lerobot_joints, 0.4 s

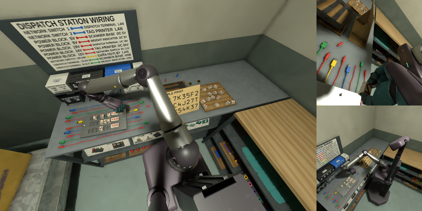R joints -11 64 57 69 132 -110 -6, 453 263 155, -13 4 -99, -35 -94 1, 12, tips 15 29 124, 15 66 125, 7 45 63, -10 42 56, -22 41 51. Torso joints 758. Base. Camera 11 133 772, 53 -18 -83, -32 -95 0
{"j1.pos": -10.8, "j2.pos": 63.6, "j3.pos": 56.8, "j4.pos": 69.4, "j5.pos": 132.5, "j6.pos": -110.1, "j7.pos": -5.8, "grip.pos": 12, "thumb_x.pos": 14.9, "thumb_y.pos": 28.5, "thumb_z.pos": 124.2, "index_x.pos": 14.9, "index_y.pos": 66.0, "index_z.pos": 124.8, "middle_x.pos": 6.8, "middle_y.pos": 44.6, "middle_z.pos": 62.8, "ring_x.pos": -10.3, "ring_y.pos": 42.0, "ring_z.pos": 56.2, "little_x.pos": -21.7, "little_y.pos": 41.4, "little_z.pos": 51.1, "t1.pos": 758.1, "forward.pos": 0.0, "left.pos": 0.0, "turn_left.pos": 0.0}

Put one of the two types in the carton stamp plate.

{"j1.pos": -37.4, "j2.pos": 72.1, "j3.pos": 42.4, "j4.pos": 40.9, "j5.pos": 114.9, "j6.pos": -105.6, "j7.pos": -51.6, "grip.pos": 0, "thumb_x.pos": 16.1, "thumb_y.pos": 45.2, "thumb_z.pos": 119.2, "index_x.pos": 17.3, "index_y.pos": 50.0, "index_z.pos": 119.9, "middle_x.pos": 6.8, "middle_y.pos": 44.6, "middle_z.pos": 62.8, "ring_x.pos": -10.5, "ring_y.pos": 42.2, "ring_z.pos": 56.0, "little_x.pos": -21.3, "little_y.pos": 41.4, "little_z.pos": 51.0, "t1.pos": 758.2, "forward.pos": 0.0, "left.pos": -0.1, "turn_left.pos": 0.0}
